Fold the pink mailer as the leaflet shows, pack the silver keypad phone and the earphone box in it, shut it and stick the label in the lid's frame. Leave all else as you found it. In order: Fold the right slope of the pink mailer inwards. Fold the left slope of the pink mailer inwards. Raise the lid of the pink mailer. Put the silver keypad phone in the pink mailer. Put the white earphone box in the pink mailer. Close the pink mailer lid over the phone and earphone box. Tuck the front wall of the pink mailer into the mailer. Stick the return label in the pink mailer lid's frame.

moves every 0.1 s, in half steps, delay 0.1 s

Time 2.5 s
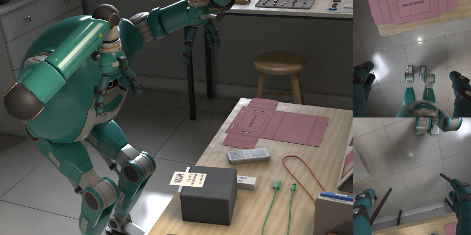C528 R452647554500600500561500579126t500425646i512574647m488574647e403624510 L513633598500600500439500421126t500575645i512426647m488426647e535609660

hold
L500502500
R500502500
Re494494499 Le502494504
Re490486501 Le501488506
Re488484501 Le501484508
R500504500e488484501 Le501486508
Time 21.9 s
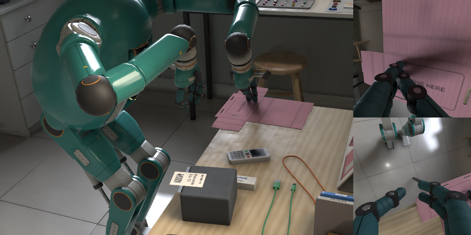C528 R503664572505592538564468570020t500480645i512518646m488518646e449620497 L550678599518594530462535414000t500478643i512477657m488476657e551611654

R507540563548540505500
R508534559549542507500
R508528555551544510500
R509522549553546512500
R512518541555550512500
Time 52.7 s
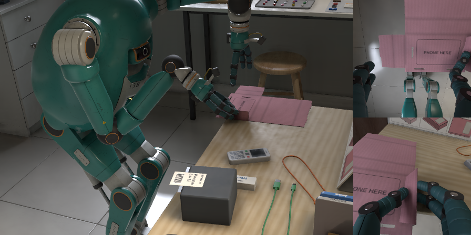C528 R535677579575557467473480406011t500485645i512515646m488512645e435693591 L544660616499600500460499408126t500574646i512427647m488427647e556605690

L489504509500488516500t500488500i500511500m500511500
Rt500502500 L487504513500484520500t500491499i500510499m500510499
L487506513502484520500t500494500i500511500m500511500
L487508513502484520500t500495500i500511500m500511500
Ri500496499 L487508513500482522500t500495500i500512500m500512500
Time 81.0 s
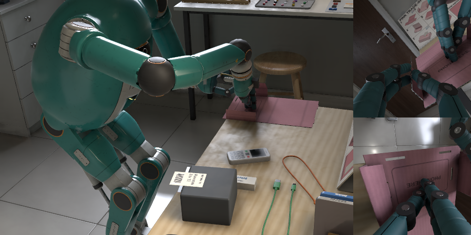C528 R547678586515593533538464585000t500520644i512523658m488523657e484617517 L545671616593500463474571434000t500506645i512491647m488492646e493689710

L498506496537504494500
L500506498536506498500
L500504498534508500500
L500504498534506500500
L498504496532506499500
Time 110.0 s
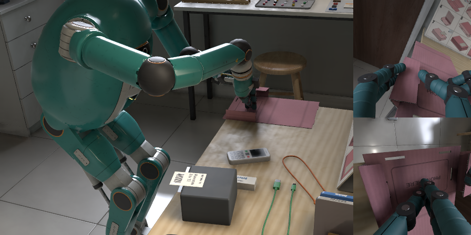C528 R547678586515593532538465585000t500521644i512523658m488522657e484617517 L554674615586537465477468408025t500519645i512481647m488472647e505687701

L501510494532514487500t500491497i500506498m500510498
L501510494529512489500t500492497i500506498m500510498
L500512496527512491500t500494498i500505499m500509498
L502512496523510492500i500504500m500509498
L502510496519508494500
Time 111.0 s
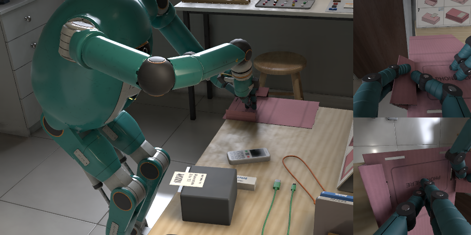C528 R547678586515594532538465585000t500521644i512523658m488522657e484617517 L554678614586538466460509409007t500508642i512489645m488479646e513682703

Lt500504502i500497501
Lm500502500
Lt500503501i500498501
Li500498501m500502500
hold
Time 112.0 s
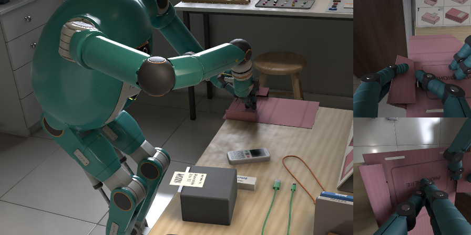C528 R547678586515593532538465585000t500521644i512523658m488522657e484617517 L554678614586538465460509409016t500514645i512486646m488477647e513682703

Lt500512501i500489501m500497500
Lt500512501i500489501
Li500490500m500498499
Li500491500
hold
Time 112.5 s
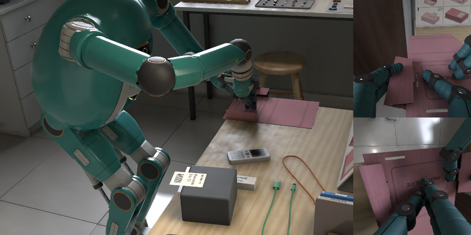C528 R547678586515593532538464585000t500521644i512523658m488522657e484617517 L554678613586538465459508409036t500527646i512476646m488473647e513683703

Li500494501
L502498504494496503500m500501500
L503494510485492506500m500502500
L503492510481492508500
L501494506479492508500i500499500e489504505
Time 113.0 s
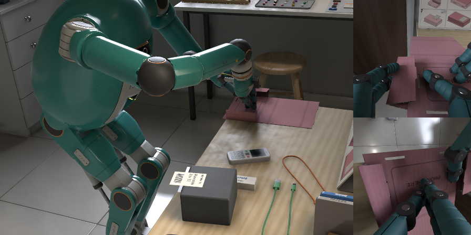C528 R547678586515593532538464585000t500521644i512523658m488522657e484617517 L555677615586538466463500407040t500528646i512470647m488472647e512683703

L502496504479492508500i500503500
L501494506481492508500i500504500
L501494506481490508500
L501496506479490508500
L503494508477490510500
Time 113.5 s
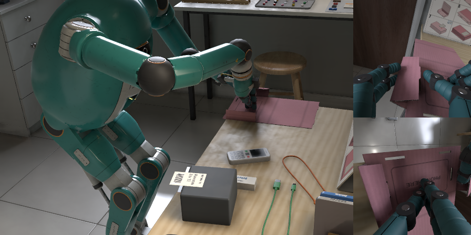C528 R547678586515593532538464585000t500521644i512523658m488522657e484617517 L555675617586538465472477407038t500528646i512473647m488473647e507686704

L503494512477490510500
L503494512477490508500
L503494510479490508500
L501496510479490508500
L501496510481492508500
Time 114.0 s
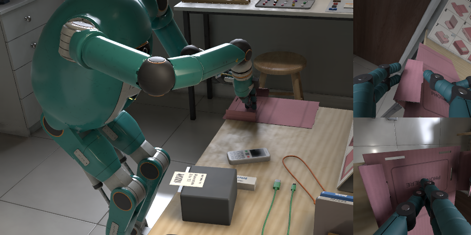C528 R547678586515593532538464585000t500521644i512523658m488522657e484617517 L555673620586537465484455412038t500528646i512473647m488473647e500688705

L503498510483494506500
L507496513485494504500
L505498511492496503500
hold
hold
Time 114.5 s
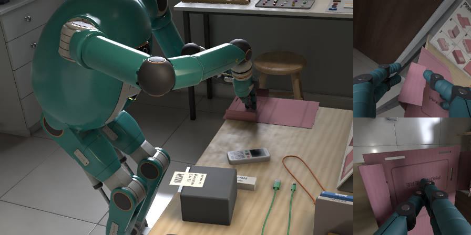C528 R547678586515593532538464585000t500521644i512523658m488522657e484617517 L556672622586537465489446417038t500528646i512473647m488473647e497689707

L502502500500498500500
L505504507494496503500
L511506511487496507500
L515508514485494506500e492498517
L513508513485494504500
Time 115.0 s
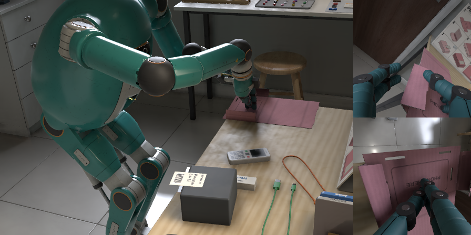C528 R547678586515593532538464585000t500521644i512523658m488522657e484617517 L557673624586537465493440420038t500528646i512473647m488473647e496689708

L507504507492496503500
hold
L502500500
hold
Lt500495500i500505500m500504500
Lt500494500i500506500m500505500
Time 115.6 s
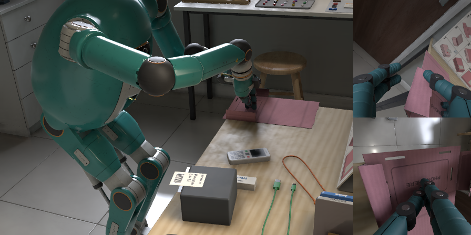C528 R547678586515593532538464585000t500521644i512523658m488522657e484617517 L559674625586537465496436423036t500527646i512474647m488474647e495689710

Lt500494500i500506500m500505500
Lt500494500i500506500m500505500
Lt500495500i500505500m500505500
Lt500498499i500502499m500501500
L500502498498500500500t500494498i500505498m500504499
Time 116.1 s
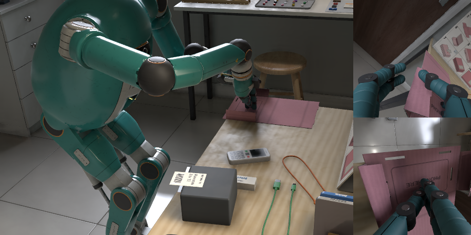C528 R547678586515593532538464585000t500521644i512523658m488522657e484617517 L559674625586537465496436423020t500519646i512482647m488481647e495689710

L500506496496498502500t500499500i500501500m500502500
L501508494494498503500
L499504488496498502500
L496502483
L494498481
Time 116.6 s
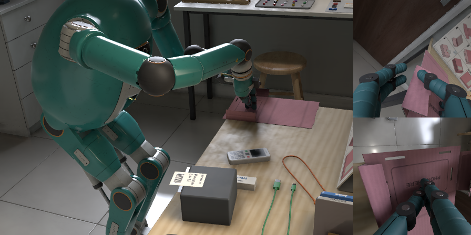C528 R547678586515593532538465585000t500521644i512523658m488522657e484617517 L558675623586537465498434425018t500518646i512483647m488483647e493690707

L494496483
L496496483
L496494483
L496494485
L495496487
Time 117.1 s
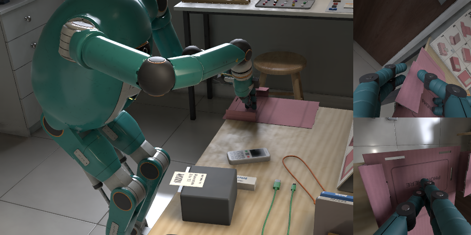C528 R547678586515593532538465585000t500521644i512523658m488522657e484617517 L556673619586537466498434425018t500518646i512483647m488482647e494691701

L497498488502502500500m500502500
L497498488504502498500
L497500490508504497500m500503499
L497502494513506495500
Lm500504499
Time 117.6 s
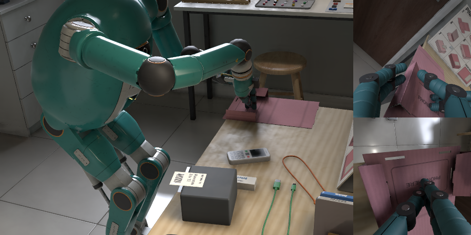C528 R547678586515593532538465585000t500521644i512523658m488522657e484617517 L555673616586537465494439421018t500518646i512483647m488482647e496691699

hold
hold
Lm500503499
Lm500503499
hold
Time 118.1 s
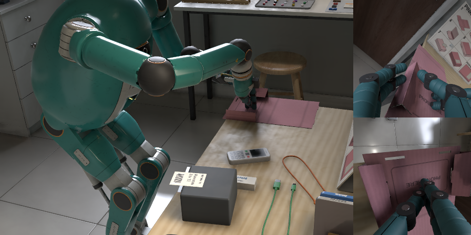C528 R547678586515593532538465585000t500521644i512523658m488522657e484617517 L555673616586537465494439421018t500518646i512483647m488483647e496691699

L500502498508504497500
L498504496521508492500
L499504494527512489500m500503499
L499506494531514489500e535486508
L498508496531514489500m500503499
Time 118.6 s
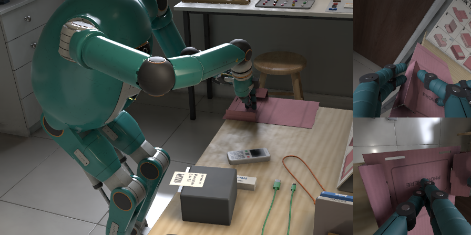C528 R547678586515593532538465585000t500521644i512523658m488522657e484617517 L555674615586537465483457411017t500518646i512483647m488484647e502689700

L498508496531514489500
L498508496532514487500
L498508496532514487500
L498510496529512489500m500502499
L498510496527512491500
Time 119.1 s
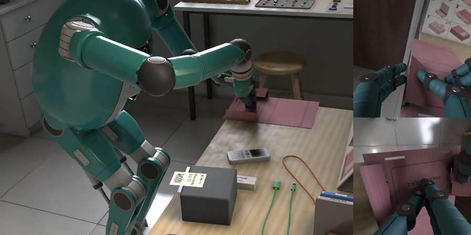C528 R547678586515593532538465585000t500521644i512523658m488522657e484617517 L554675614586537465469484406017t500518646i512483647m488484646e507686702

L496510498525512491500
L498508498523510492500
L498508498517506494500e518490500
L500508500513504495500
hold
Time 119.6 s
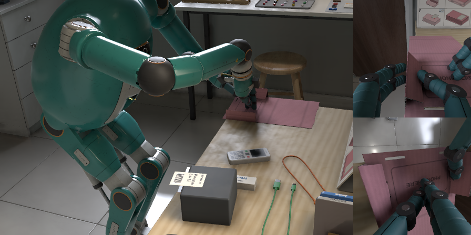C528 R547678586515593532538464585000t500521644i512523658m488522657e484617517 L553678614586538466461507408017t500518646i512483647m488484646e513683703

L500502500502502500500
Lt500501499m500501500
Li500501499
hold
Lt500498500i500503499
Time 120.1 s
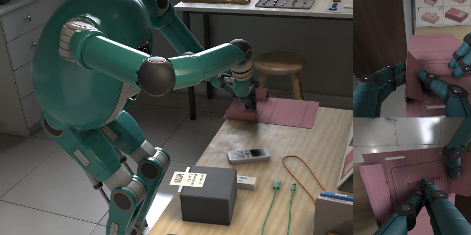C528 R547678586515593532538464585000t500521644i512523658m488522657e484617517 L553678614586538465459509409019t500519645i512483647m488484646e513682703

L502502500t500493498i500506498m500504499
Lt500489496i500509497m500507497
Lt500489496i500510497m500508497
L502502500t500491497i500510497
hold
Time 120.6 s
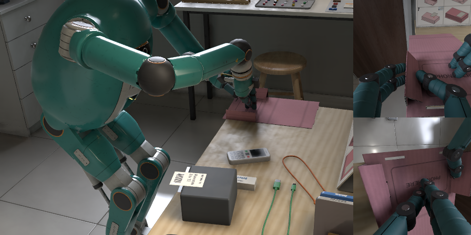C528 R547678586515593532538465585000t500521644i512523658m488522657e484617517 L553678614586538465460508409012t500514644i512484646m488486645e513682704

L500502500i500510497m500508498
L500504502m500507498
Li500509497
Lt500495498i500508497m500505498
Lt500496499i500507498
Li500506498m500504499
Lt500497499m500503499
Li500505498
L502504500t500498499i500504498m500502499
L502500500500500500500
hold
Li500505499
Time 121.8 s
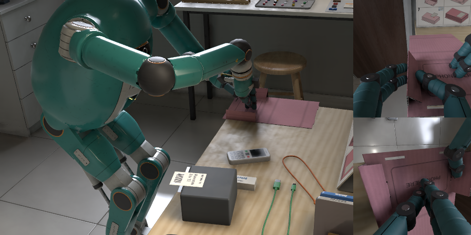C528 R547678586515593532538464585000t500521644i512523658m488522657e484617517 L553678615586538465460508409012t500515645i512485646m488486646e513682704

L500502500
Lt500499500i500503500m500501500
Li500500499m500501500
Lt500501500i500499499m500499500
Lt500503500i500497500m500497500
Lt500504500i500496500m500496500
Lt500504500m500496500
Lt500503500i500497500m500497500
Lt500503500i500498500m500497500
hold
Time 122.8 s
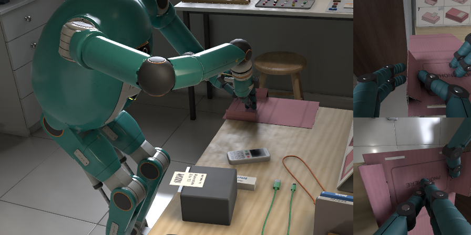C528 R547678586515593532538464585000t500521644i512523658m488522657e484617517 L553678615586538465460508409022t500520645i512481646m488482646e513682704

L502500498t500502501m500498501
L502496498
L500492498502500500500
L500486498i500499500
L500480500
L500478500
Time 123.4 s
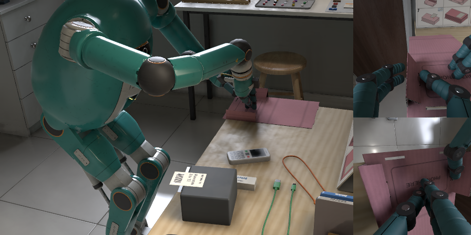C528 R547678586515593532538464585000t500521644i512523658m488522657e484617517 L553676614586538466460509409026t500522646i512479646m488479647e514682702

L500476498e501502488
L502480498
L502490500
L502498500
hold
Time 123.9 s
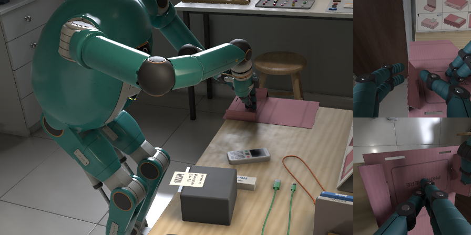C528 R547678586515593532538464585000t500521644i512523658m488522657e484617517 L553671614586538466460509409026t500522646i512479646m488479647e515682700

hold
L510494499495500493500
L520488500489502489500
L532484505483508486500
L539484510479514488500
L542492517476518495500
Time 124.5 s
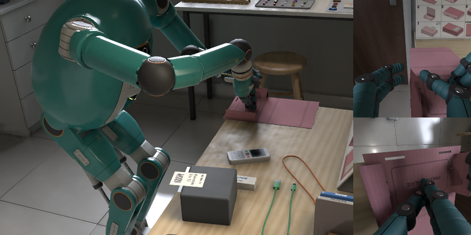C528 R547678586515593532538464585000t500521644i512523658m488522657e484617517 L558668614587529461458505410026t500522646i512479646m488479647e515680706

L542498519476522501500
L542502521475524505500
L542504523473524505500
L540502522473524505500e493452568
L538502520475524507500e498450556
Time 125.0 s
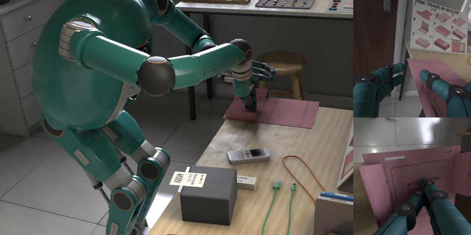C528 R547678586515593532538464585000t500521644i512523658m488522657e484617517 L569667619577517439441484421026t500522646i512479646m488479647e515668728

L536504516475524507500e499458542
L533506512477522510500
L527510507480520518500e504480515
L524510499481520524500
L521512494485518527500e522474500
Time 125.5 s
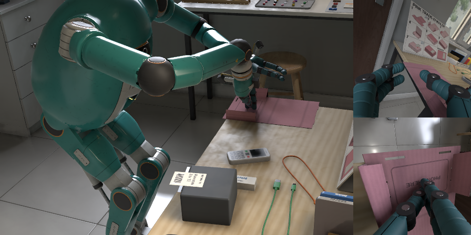C528 R547678586515593532538464585000t500521644i512523658m488522657e484617517 L578668623561509421429462441026t500522646i512479646m488479647e515658738

L517512492487516527500
L515514492489514529500
L513516491489514531500
L513514491489516531500
L513512491491514529500
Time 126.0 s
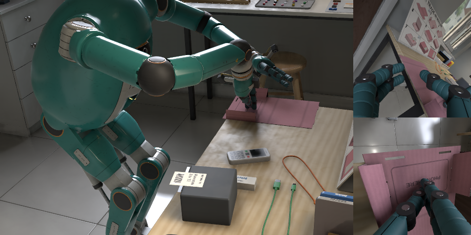C528 R547678586515593532538464585000t500521644i512523658m488522657e484617517 L582672621545512412435436458026t500522646i512479646m488479647e521653737

L515514492491514529500e518496486
L515514492489514529500
L515514492489516531500
L515512490489516531500e513514473
L515514490489514529500
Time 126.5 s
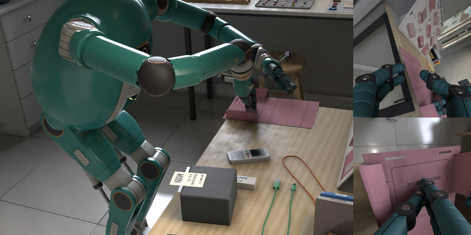C528 R547678586515593532538465585000t500521644i512523658m488522657e484617517 L586675618526512404454415476026t500522646i512479646m488479647e526654731

L515516492489514529500e510522467
L515514490489514529500e510524465
L515514490491514529500e510526459
L517514490491514529500
L517514490489514529500e513522451
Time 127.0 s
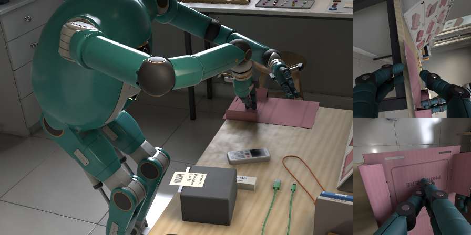C528 R547678586515593532538464585000t500521644i512523658m488522657e484617517 L589679615510507401477403491026t500522646i512479646m488479647e529660721

L515516488489514531500e512526445
L512514485489514529500e510522445
L505508476492510519500e507518451
L499506468497504508500e500518464
L497504472
